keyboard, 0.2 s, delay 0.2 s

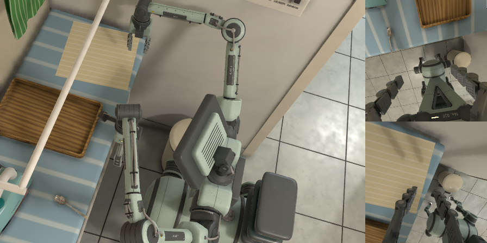R 71 1443 1113, 0 100 -1, 100 -1 -9, 50. L 38 1312 595, 0 100 0, 23 0 97, 116. Camera 2393, 16 87 47, 98 -18 0

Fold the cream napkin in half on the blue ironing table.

R> a8 f24 w4
